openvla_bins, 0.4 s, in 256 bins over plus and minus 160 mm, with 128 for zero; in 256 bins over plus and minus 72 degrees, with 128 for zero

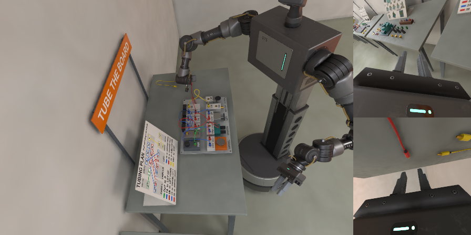R 108 -316 1726, 16 -19 97, -98 8 18, 29. L 445 324 935, -58 81 7, -17 -20 96, 28. Base. Camera 2083, -18 -61 -77

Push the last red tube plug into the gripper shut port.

131 135 137 129 127 128 68 128 128 128 128 128 128 66 128 128 128
